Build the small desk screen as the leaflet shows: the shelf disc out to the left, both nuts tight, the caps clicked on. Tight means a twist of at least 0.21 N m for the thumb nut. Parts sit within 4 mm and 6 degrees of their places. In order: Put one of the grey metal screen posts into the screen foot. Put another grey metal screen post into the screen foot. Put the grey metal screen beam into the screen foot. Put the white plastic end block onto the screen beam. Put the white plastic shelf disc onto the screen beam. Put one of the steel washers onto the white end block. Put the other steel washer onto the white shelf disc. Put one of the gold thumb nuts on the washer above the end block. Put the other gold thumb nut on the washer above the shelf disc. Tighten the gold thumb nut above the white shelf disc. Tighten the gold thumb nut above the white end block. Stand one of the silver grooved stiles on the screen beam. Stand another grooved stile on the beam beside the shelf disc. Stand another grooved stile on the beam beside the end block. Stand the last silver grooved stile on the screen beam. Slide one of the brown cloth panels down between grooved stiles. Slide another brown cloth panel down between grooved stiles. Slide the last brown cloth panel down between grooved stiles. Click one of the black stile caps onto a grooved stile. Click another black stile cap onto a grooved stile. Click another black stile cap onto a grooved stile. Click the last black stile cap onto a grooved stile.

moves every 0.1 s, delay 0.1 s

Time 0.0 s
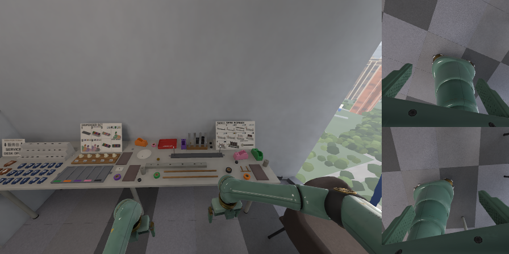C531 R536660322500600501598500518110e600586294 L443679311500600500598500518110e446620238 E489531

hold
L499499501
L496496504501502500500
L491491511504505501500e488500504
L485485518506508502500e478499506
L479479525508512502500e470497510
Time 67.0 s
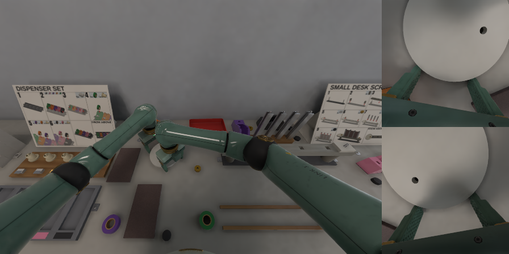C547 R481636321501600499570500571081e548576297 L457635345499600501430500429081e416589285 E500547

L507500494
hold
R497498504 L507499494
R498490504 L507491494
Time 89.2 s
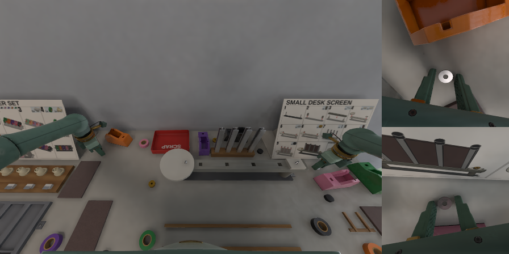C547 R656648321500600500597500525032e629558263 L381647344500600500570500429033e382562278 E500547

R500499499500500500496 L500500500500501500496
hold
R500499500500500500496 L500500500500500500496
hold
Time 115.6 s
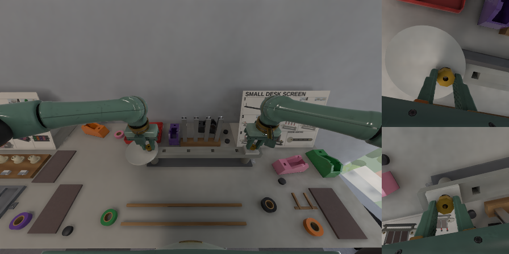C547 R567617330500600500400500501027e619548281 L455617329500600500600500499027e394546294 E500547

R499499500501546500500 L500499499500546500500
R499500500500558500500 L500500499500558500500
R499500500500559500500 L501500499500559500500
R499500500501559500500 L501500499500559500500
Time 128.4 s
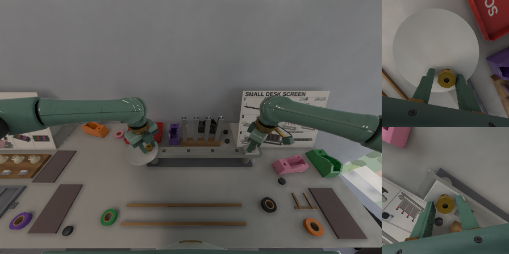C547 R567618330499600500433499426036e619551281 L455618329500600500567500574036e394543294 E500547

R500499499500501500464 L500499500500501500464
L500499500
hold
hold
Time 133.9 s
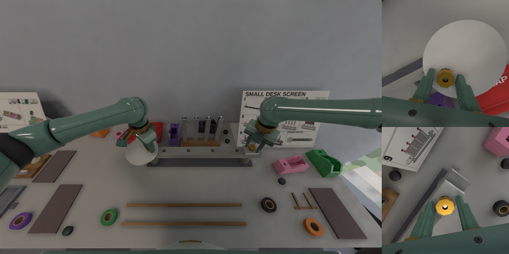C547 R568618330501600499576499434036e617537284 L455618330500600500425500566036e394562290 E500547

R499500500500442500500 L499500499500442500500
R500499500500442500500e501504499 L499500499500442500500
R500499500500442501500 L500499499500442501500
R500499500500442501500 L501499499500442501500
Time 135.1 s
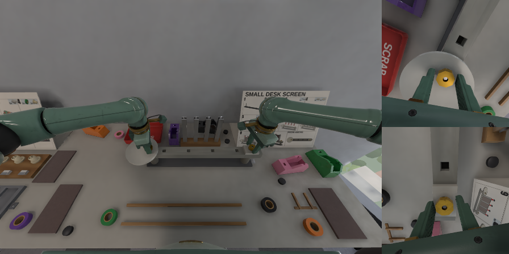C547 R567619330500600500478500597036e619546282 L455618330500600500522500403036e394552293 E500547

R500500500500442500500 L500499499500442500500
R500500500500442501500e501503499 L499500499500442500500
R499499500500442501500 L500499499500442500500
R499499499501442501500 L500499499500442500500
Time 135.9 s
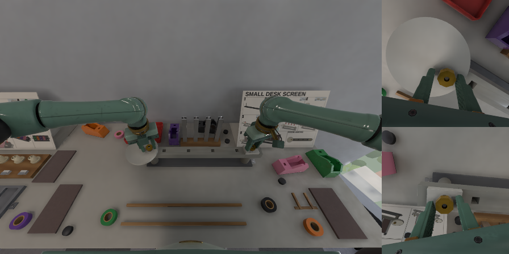C547 R567618330499600500409499459036e619551281 L455618329500600500591500542036e394545294 E500547

R500500500500478501500 L499500499500479500500
L500499499500495500500
hold
R500499499500501500464 L500500500500500500464
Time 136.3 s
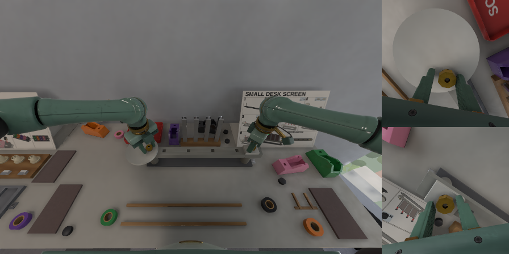C547 R567618330499600499433499426036e619552280 L455618329500600500568500574036e394543294 E500547

hold
hold
hold
hold
R500499500500515499500 L498500498500515500500
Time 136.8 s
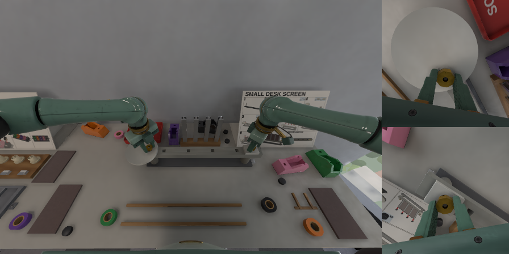C547 R567618330499600499432499427027e619552280 L455618330500600500567500574027e395543294 E500547

R500499500500537499500 L498500498500537500500
R500499500500553499500e500491502 L498500498500553500500
R500499499501557499500 L499500499500558500500
R500499499500558499500 L499500499500559500500
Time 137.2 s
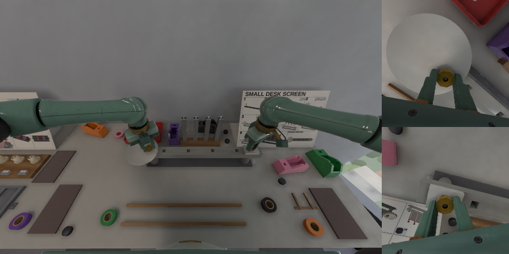C547 R567618330499600500407499463027e619550281 L455618329500600500592500539027e394545294 E500547

R499499499500558499500 L499500499500559500500
R499499499500558499500 L499500499500559500500
R498499499500558499500 L500500499500558500500
R498499499500558499500 L500500499500558500500
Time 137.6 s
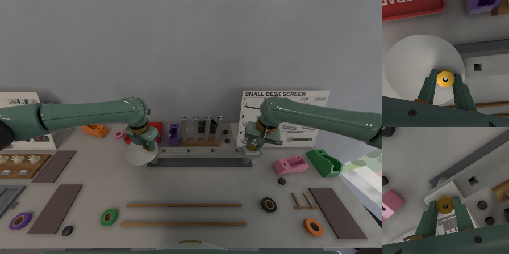C547 R567618330499600501406499534027e619548281 L455618330500600500594500466027e394549293 E500547

R498499499499558500500 L500500499500558500500
R497499499500558500500e497492504 L500500499500559500500
R497499500500558500500 L501500499500559500500
R497499500500558500500 L501500499499558500500
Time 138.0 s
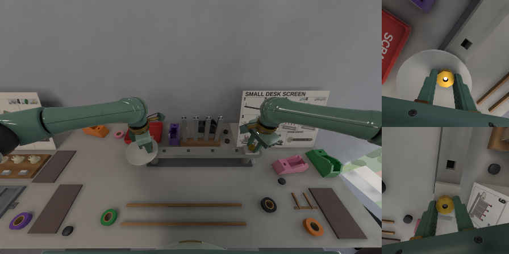C547 R568619330501600501472499596027e619546282 L455618330500600500528500404027e393552292 E500547

R497499500500558500500 L501500499499558500500
R497499501500558500500 L501500498499558500500
R497499501500558500500e497491504 L501500498499558500500
R497499501501559500500 L501500498499559500500
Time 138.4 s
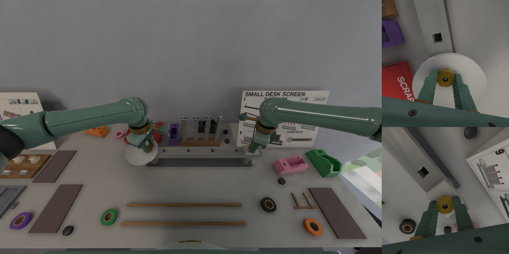C547 R568619330501600500552499585027e618543283 L455618330500600501448500415027e393556292 E500547

R498499502501559500500 L501500498499559500500
R498499502501558500500 L501500498499558500500
R498499502501558499500 L501500498499558500500
R499499502501558499500 L501500498499559500500
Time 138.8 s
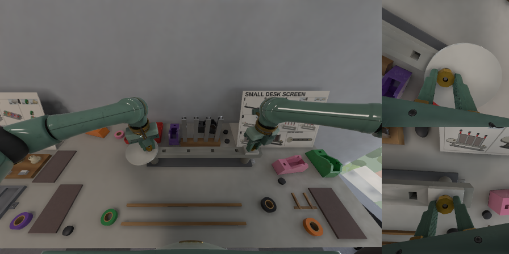C547 R567619329500600499598500518027e618540284 L455618330500600501402500481027e394559291 E500547

R499499502501558499500 L501500498499559500500
R500499502500558499500e496490504 L501500498499558500500
R500499502500558499500 L501500498499558500500
R500499502500558499500 L501500498499558500500
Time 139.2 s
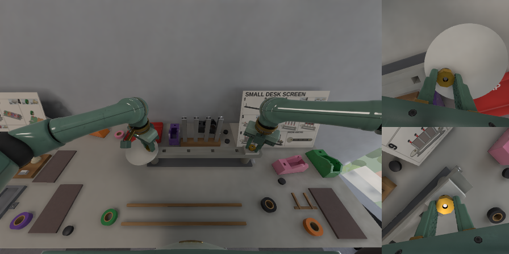C547 R567619329500600499585500448027e617538284 L455618330500600501415500552027e394563290 E500547

R500499501500558498500 L501500499499558500500
R501499501500544498500 L500500499499544500500
R501499501500521499500 L500500499500522500500
hold
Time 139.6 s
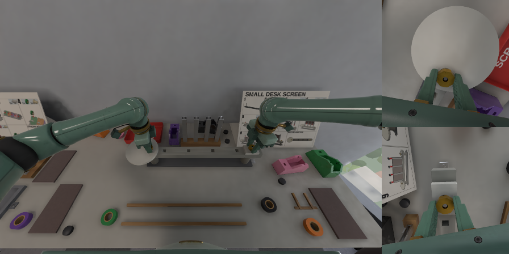C547 R567619330499600499515499401027e616534285 L455618330500600500484500599027e395566289 E500547

R501499500
R501499500500500500500
hold
R501499500500500500514 L500500499500500500515
R501499500500500500509 L500500499500500500509
hold
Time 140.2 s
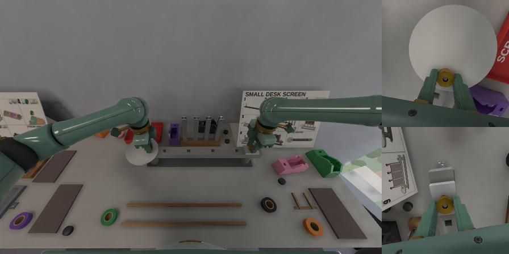C547 R567619330499600499510499400031e616534285 L455618330500600500490500599035e395566289 E500547

hold
R500500500500494500500 L500499500500494500500
R500500500500474500500 L500499500500474500500
R500500499500454500500 L500499499500454500500
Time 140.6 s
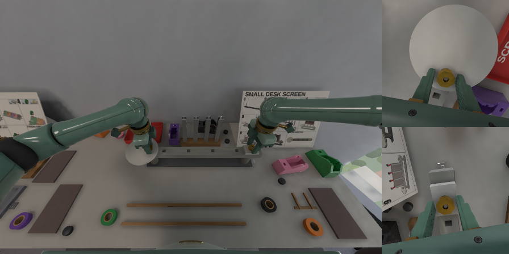C547 R567619330499600499512499401036e616534285 L455618330500600500487500599036e395566289 E500547

R500500499500444500500 L500499499500444500500
R500499500500442500500 L500499499500442500500
R500499500500441500500 L500500500500442500500
R500500500500441500500e501504499 L499499500500442500500
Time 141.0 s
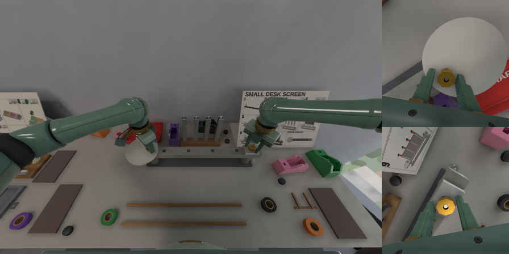C547 R567619330500600499575499434036e617538285 L455618330500600500424500565036e394563290 E500547

R500500499500442501500 L499500499500442500500
R500499500500442501500 L500499499500442500500
R500500499500442500500 L500500499500442501500
R500500500500442500500 L500499500500442501500
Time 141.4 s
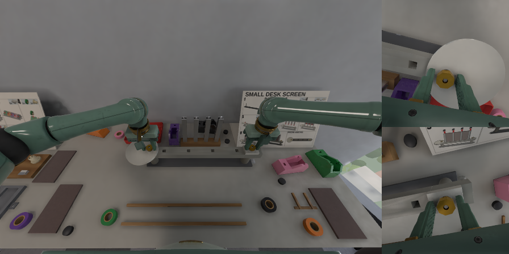C547 R567619330500600500600500502036e618540284 L455618330500600500400500498036e394559291 E500547

R500500500500442500500 L500499500500442500500
R500499500500442500500 L500499500500442500500
R499499499500442500500 L500500499500442500500
R499499500500442500500 L500499499500442500500
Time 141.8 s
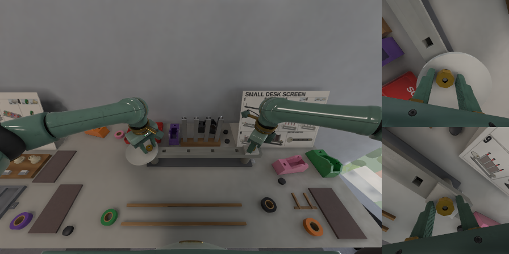C547 R567619330501600500558499582036e618543283 L455618330500600500443500418036e394556292 E500547

R500500500500442500500e501504499 L499499499500442500500
R500500500500442501500 L499499499500442500500
R500500500500442501500 L500500499500442500500
R500500499500442500500 L500499500500442500500
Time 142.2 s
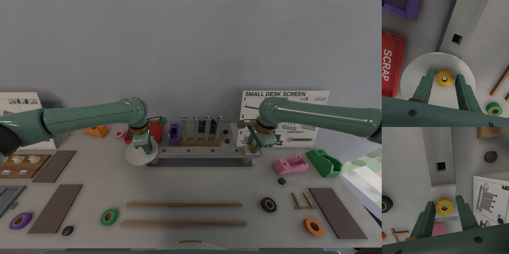C547 R567618330500600501478500598036e619545282 L455618329500600500522500402036e394552292 E500547

R500500499500442500500 L500500500500442500500
R500499500500442501500 L500500499500442500500
R500499500500442501500e501503498 L500499499500442500500
R500499500501442501500 L500499499500442500500
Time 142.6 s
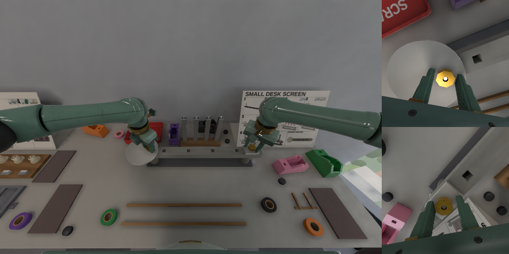C547 R567619330500600500413500549036e619548281 L455618329500600500587500451036e394549293 E500547

R500500499501442500500 L499499500500442500500
R500500499500442500500 L499500500500442500500
R500500500500442500500 L500499500500442500500
R500500500500447501500 L500500499500447500500
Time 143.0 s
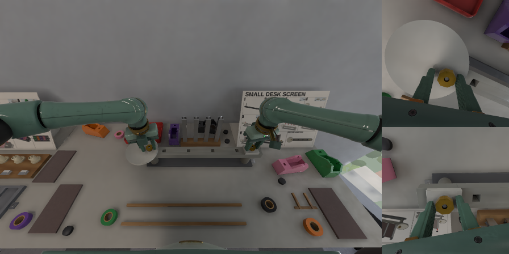C547 R567619330499600500405500468036e619551281 L455618330500600500595500532036e394545294 E500547

R500499500500467501500 L500499499500467500500
R500499499500488500500 L500500499500488500500
L500499499500498500500
hold
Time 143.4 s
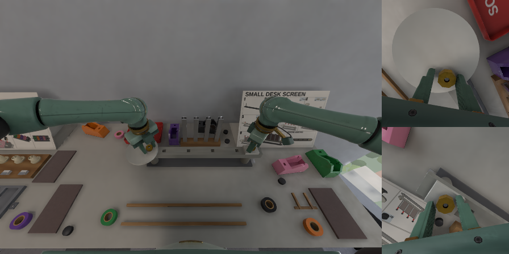C547 R567619330499600500432499427036e619552281 L455618329500600500568500574036e395543294 E500547

R500499500500500500500
hold
hold
R500500499500500500464 L500500500500500500464
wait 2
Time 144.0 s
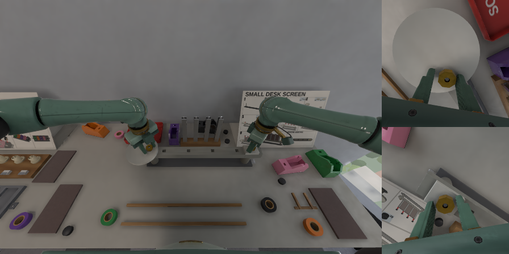C547 R567619330499600500432499427036e619552281 L455618329500600500568500574035e395543294 E500547

hold
R500500500500506500500 L498500498500506500500
R500500500500526500500 L498500498500526500500
R500500500500546499500 L498500499500546500500
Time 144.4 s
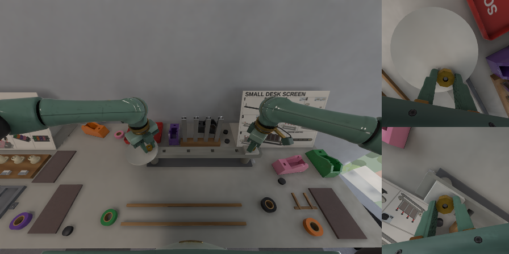C547 R567619330499600499430499428027e619552280 L455618330500600500570500572027e395543294 E500547

R500500499500556499500e500491502 L498500499500556500500
R500500499500558499500 L499500499500558500500
R499500499500558499500 L499500499500559500500
R499500499500558499500 L499500499500559500500
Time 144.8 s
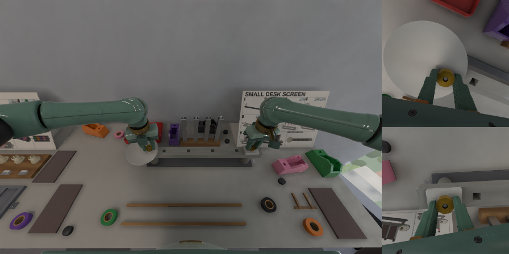C547 R567619330499600500400499493027e619550281 L455618330500600500600500508027e394547294 E500547

R498500499500558499500 L499500499500559500500
R498500499500558499500 L500500499500558500500
R498500499500558499500 L500500499500558500500
R498500499500558500500 L501500499500558500500
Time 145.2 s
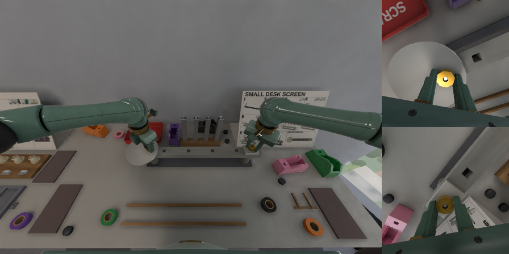C547 R568619330500600501428499569027e619548281 L455618330500600500572500431027e394550293 E500547

R497500499500558500500e498491504 L501500499500559500500
R497500499500558500500 L501500499500559500500
R497500500500558500500 L501500499500558500500
R497500500500558500500 L501500498499558500500
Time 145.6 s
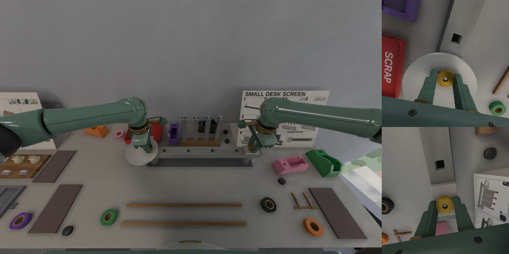C547 R568619330501600501503499600027e619544282 L455618330500600500497500400027e393553292 E500547

R497500500500558500500 L501500498499558500500
R497500500500558500500 L502500498499559500500
R498500501500558500500 L502500498499559500500
R498500501500559499500 L501500498499559500500
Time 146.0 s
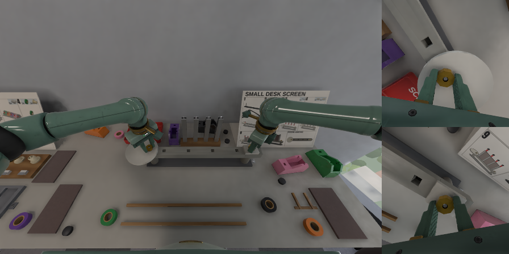C547 R568619329501600500576499565027e618542283 L455618330500600501424500435027e394557291 E500547

R498500501500559499500e497490504 L501500498499558500500
R499500501501555499500 L501500498499555500500
R499500501501541499500 L501500498499542500500
R500500501501528499500 L501500498499528500500
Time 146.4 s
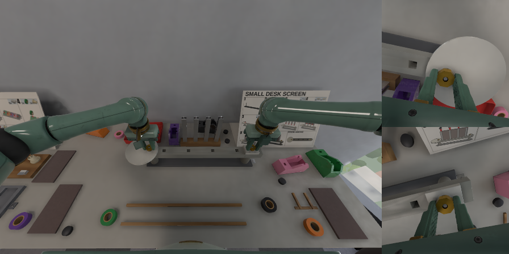C547 R567619329500600499600500498027e617539284 L455618330500600501400500501027e394560291 E500547

R500500500500490500500 L500500500500489500500
hold
hold
hold
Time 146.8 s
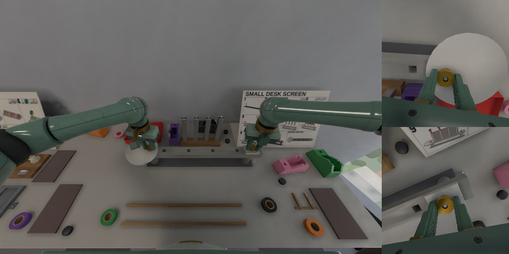C547 R567619329500600499599499484027e617539284 L455618330500600500401500515027e394560291 E500547

hold
R500500500500522500500
R500500499500545500500
R500500499500558500500
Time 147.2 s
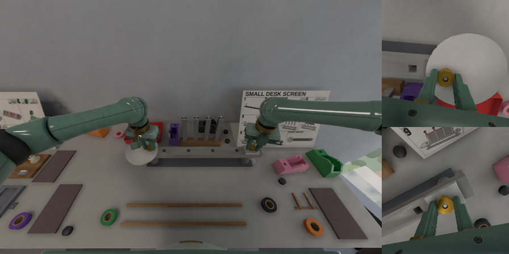C547 R567619329500600499594500465027e617539284 L455618330500600500401500515027e394560291 E500547

R500500500500484500500
hold
hold
hold
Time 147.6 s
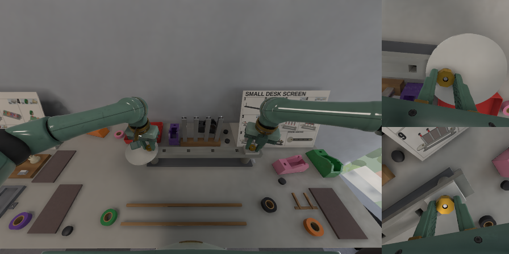C547 R567619329500600499595500468029e618539284 L455618330500600500401500514027e394560291 E500547

hold
R500500499500502500500 L500500500500502500500
R500500499500505500500 L500500500500503500500
L500500500500503500500
hold
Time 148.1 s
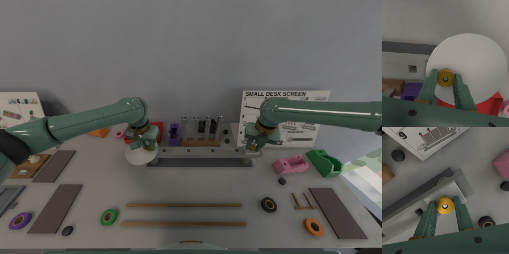C547 R567619329500600499594500465028e618539284 L455618330500600500401500516027e394560291 E500547

hold
R500499500500514499500 L500500500500508500500
R500499500500525499500 L500500500500514500500
R500500500500520500500 L500500500500511500500
